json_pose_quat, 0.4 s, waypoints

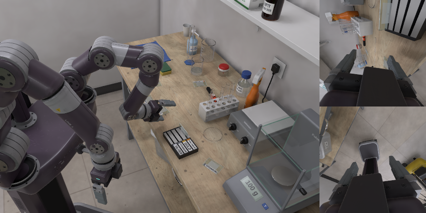R 330 -118 217, 0 0 -100, 0 -100 0, 94. L 363 395 97, 53 71 -47, -48 -20 -85, 94. Base. Camera 636 -547 1004, -23 71 -67, 95 31 0
{"right": {"position": [0.330, -0.118, 0.217], "rotation": [0.000, 1.000, 0.000, -0.001], "gripper": 0.094}, "left": {"position": [0.363, 0.395, 0.097], "rotation": [0.508, -0.768, 0.378, -0.095], "gripper": 0.094}, "base": [0.000, 0.000, 0.000]}

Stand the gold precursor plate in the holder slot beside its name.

{"left": {"position": [0.344, 0.420, 0.102], "rotation": [0.408, -0.879, 0.169, -0.183]}}
